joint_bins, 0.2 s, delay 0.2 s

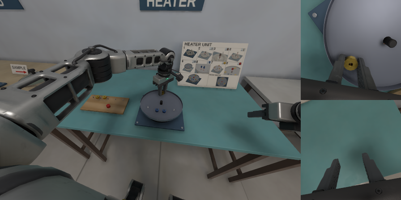R joints 57 77 -56 128 -119 72 47, 450 -300 955, 57 4 -82, 7 -100 0, 45. L joints 88 12 -98 53 -87 83 -83, 573 88 877, 0 0 -100, -82 57 0, 25. Torso joints 379. Base. Head 17 44. Camera 119 24 1255, 69 21 -70, 29 -96 0

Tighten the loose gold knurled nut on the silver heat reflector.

128 128 128 128 128 128 128 106 127 128 129 128 127 129 49 32 128 128 128 128 128 128
